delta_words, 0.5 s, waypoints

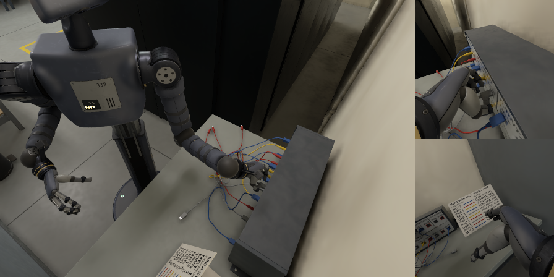R -411 737 353, 89 46 -2, 7 -20 -98, 96, tips 15 -12 123, 21 106 124, 4 106 125, -13 107 122, -28 104 102. L 241 796 428, 42 86 -27, -59 3 -80, 15, tips 17 -26 106, 17 -68 108, 7 -44 74, -10 -41 66, -21 -40 59. Base. Camera 979, 2 77 64, 100 -3 0

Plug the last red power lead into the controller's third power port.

R tipaway 0t500500500i500500500m500500500r500500500l500500500 L left 20 up 30 away 70 tipnear 2 ccw 24 close 11t501494498i501505498m500500499r500500500l501500500 B500500500
